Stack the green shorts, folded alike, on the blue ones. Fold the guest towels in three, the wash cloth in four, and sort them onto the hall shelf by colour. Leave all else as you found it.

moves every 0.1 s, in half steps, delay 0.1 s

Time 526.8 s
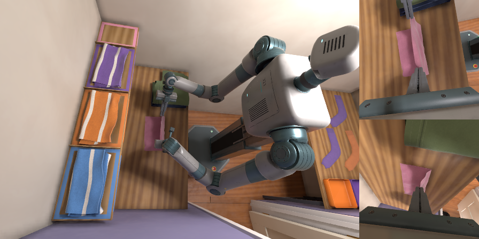C568 R514778357489583446599513499002e605746388 L515778308489596526599512498002e591739246

R463514504506502494500 L463516496499500496500
R463518504506500496500 L463518496499500496500
R463520502506500496500 L465520498499500496500
R463522504504500495500 L465524498499500496500
R464522504505502493500 L467526497500500494500
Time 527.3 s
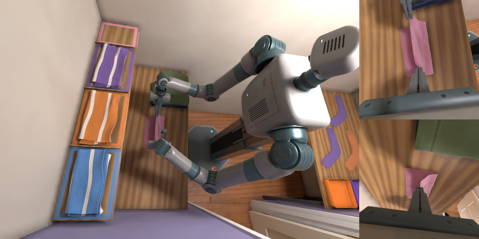C568 R506783357493585448600508499002e595743388 L507783308493596527600508498002e584737248

R466524505505502493500 L467526497500500494500
R469526504505502493500 L470526496500500494500
R471528503505500493500 L472528496500500494500e471490522
R473528503505500493500 L473530497500500494500
R475530504503500492500 L475530498500500494500
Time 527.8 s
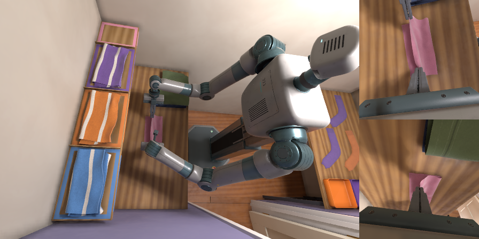C568 R499789357498587450600502499002e586740388 L500790308499596529600502498002e578735251

R477532505503502492500 L477530498499500491500
R480534503503502491500 L480532497499500491500
R480532503503500491500 L480532497501498492500
R482528504503500492500 L484528497500498494500
R488520504 L489520496499500496500
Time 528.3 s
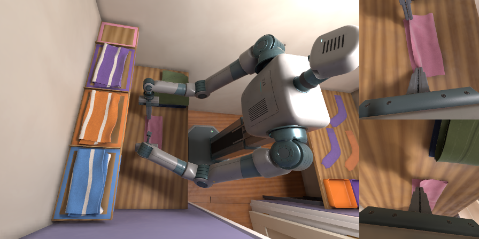C568 R494797357504587451600494499002e577735389 L495797308505595530600495498002e571732256

R494510504 L495510496499500497500
R499502504
R501498504503500499500
hold
hold
